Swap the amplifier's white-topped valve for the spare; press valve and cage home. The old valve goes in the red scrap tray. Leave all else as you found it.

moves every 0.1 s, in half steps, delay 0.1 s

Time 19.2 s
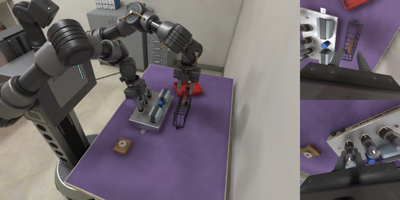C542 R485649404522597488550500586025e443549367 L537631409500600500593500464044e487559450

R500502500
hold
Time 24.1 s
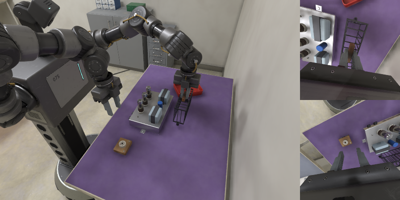C542 R460623372510599494550500587040e417530328 L537636408500600499593500463013e489562450

L449412513e459422529
L424428518e465424559
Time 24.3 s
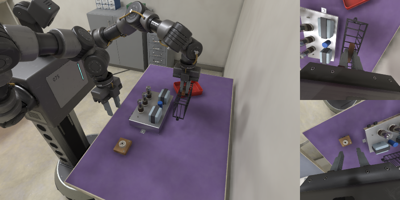C542 R461623372510599494550500587040e417530328 L534625409500600500593500463013e483551452

L406444522e467428577
L398456525e470438578
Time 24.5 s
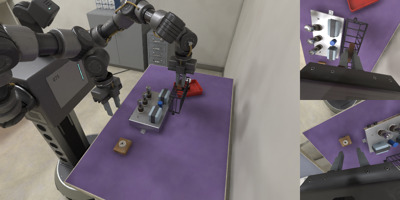C542 R460623372510599494550500587040e417530328 L526618411500600500593500463013e480544460

L396460523e471450572
L394460520500498500500e462450565
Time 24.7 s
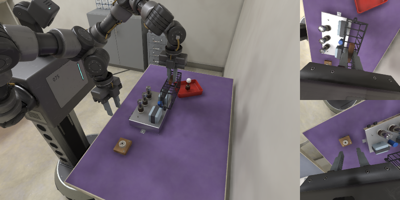C542 R460623372510599494550500587040e417530328 L518615413500600500593500463013e479541464

L398464519e461454555
L402470519e468466548
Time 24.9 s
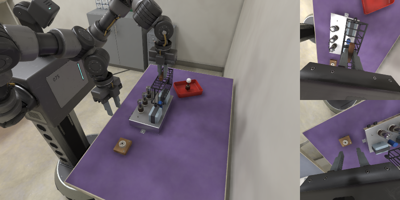C542 R460623372510599494550500587040e417530328 L505610415501600500593499464013e473534473

L415486515500500502500e483482540
L437510510
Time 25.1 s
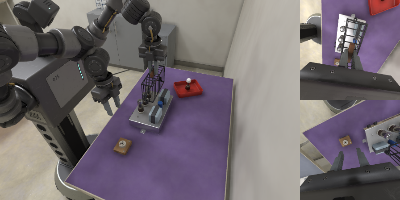C542 R460622372510599494550500587040e417530328 L498608416501600500593499464013e472532476

L458540505
L478568505
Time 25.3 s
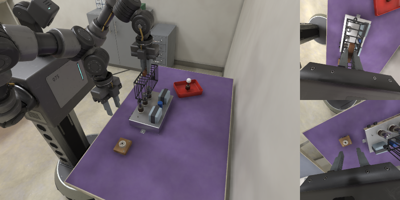C542 R460622372511599494550500587040e417530328 L490609418501600500593499464013e472533480

L488578503
L496572501
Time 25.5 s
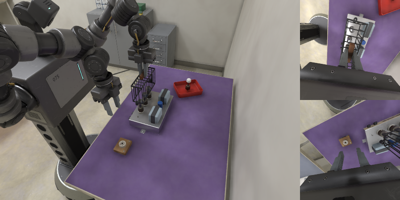C542 R460623372511599494550500587040e417530328 L488617418500600500593500464013e477537480

L498556498
L500546498
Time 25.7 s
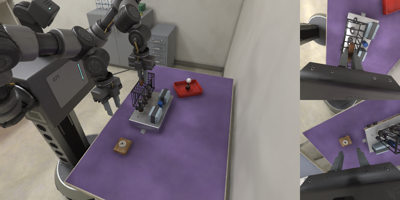C542 R461623372510599494550500587040e417530328 L488624418500600500593500464013e480540480

L500532498
L500516500
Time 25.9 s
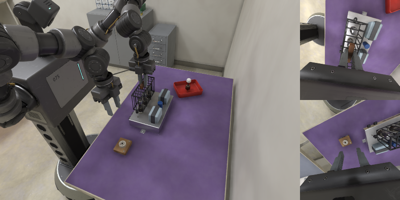C542 R460623372510599494550500587040e417530328 L488627418500600500593500464013e481541479

hold
hold
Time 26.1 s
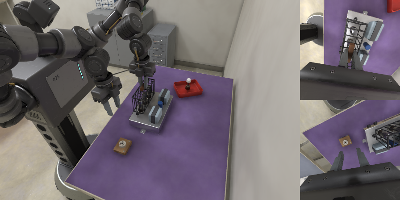C542 R460623372510599494550500587040e417530328 L488629418500600500593500464013e482543479

hold
L500502500
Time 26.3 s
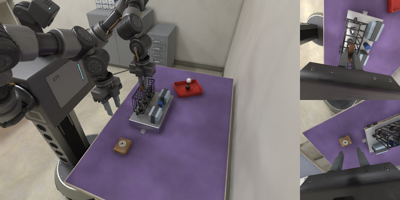C542 R460623372511599494550500587040e417530328 L488629418500600500593500464013e482543479

L500506498
L500508498
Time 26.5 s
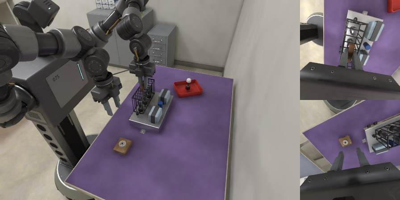C542 R460623372510599494550500587040e417530328 L488630418500600500593500464013e482543479

L500510500
L500510500
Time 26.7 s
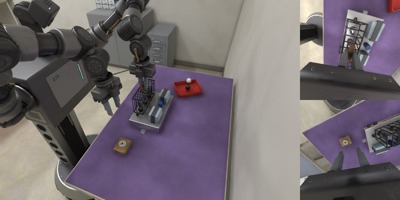C542 R460623372510599494550500587040e417530328 L488630418500600500593500464013e482543479

L500510502
L500510500
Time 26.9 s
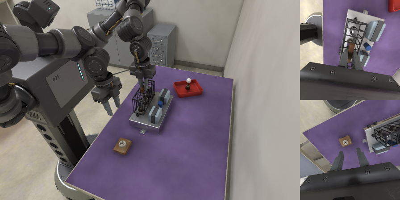C542 R460623372510599494550500587040e417530328 L488632418500600500593500464013e483544479

L500512500
L500512500
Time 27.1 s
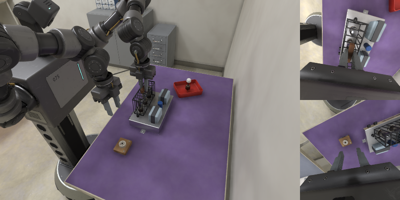C542 R460623372510599494550500587040e417530328 L488633418500600500593500464013e484545478

L500510500
L498510500
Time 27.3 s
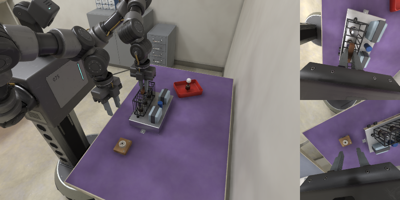C542 R460623372510599494550500587040e417530328 L488634418500600500593500464013e484545478

L498512500
R500500500 L498514500
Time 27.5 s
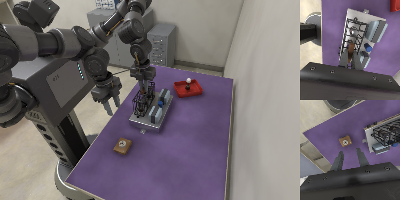C542 R460622372511599494550500587040e417530328 L488634418500600500593500464013e485546478

L500500500
L500500498
hold
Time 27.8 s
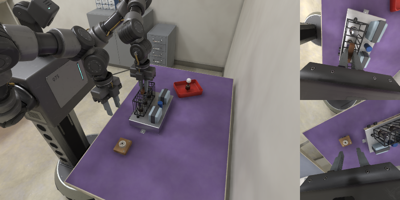C542 R460623372511599494550500587040e417530328 L488634418500600500593500464013e485546478

hold
hold
hold
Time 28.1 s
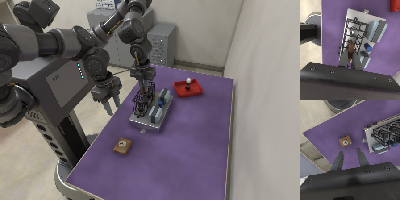C542 R460622372511599494550500587040e417530328 L488634418500600500593500464013e485546478

hold
L500498500
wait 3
L498500500500500500536
hold
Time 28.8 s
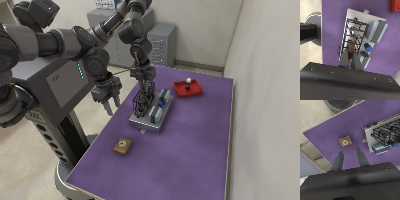C542 R460622372510599494550500587040e417530328 L488634418500600500593500464013e485546478

hold
hold
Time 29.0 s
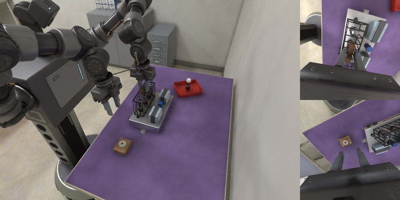C542 R460622372511599494550500587040e417530328 L488634418500600500593500464037e485546478

hold
hold
